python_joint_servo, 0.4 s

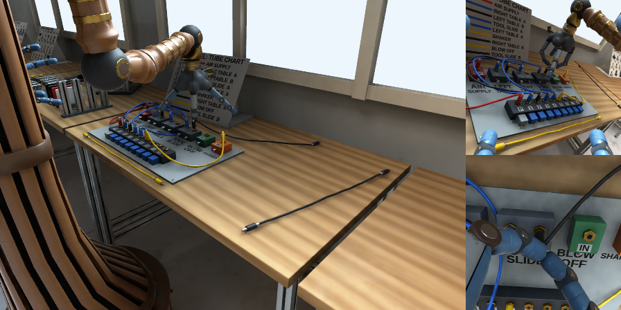R joints -64 -2 41 101 1 -99 153, 489 -73 93, 0 0 -100, -63 -78 0, 0, tips 0 -9 163, 146 0 157, 0 10 163, -146 0 158. L joints 13 -56 33 98 126 -90 33, 123 297 244, 84 -55 2, -19 -26 95, 195, tips 0 110 179, 110 0 179, 0 -109 179, -109 0 179. Torso joints 623. Camera -220 -1006 505, 63 64 -44, 72 -70 0
right.servo_j([-1.125, -0.039, 0.711, 1.757, 0.023, -1.729, 2.665])
right.gripper.move(0.000)
right.move_thumb(0.000, -0.009, 0.163)
right.move_index(0.146, 0.000, 0.157)
right.move_middle(0.000, 0.010, 0.163)
right.move_ring(-0.146, 0.000, 0.158)
left.servo_j([0.227, -0.972, 0.576, 1.707, 2.197, -1.567, 0.585])
left.gripper.move(0.195)
left.move_thumb(0.000, 0.110, 0.179)
left.move_index(0.110, 0.000, 0.179)
left.move_middle(0.000, -0.109, 0.179)
left.move_ring(-0.109, 0.000, 0.179)
torso.move(0.623)

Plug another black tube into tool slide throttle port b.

right.servo_j([-1.130, -0.043, 0.701, 1.762, 0.026, -1.730, 2.681])
right.move_thumb(0.000, -0.004, 0.161)
right.move_index(0.140, 0.000, 0.163)
right.move_middle(0.000, 0.003, 0.159)
right.move_ring(-0.140, 0.000, 0.162)
left.move_middle(0.000, -0.110, 0.179)
left.move_ring(-0.110, 0.000, 0.179)
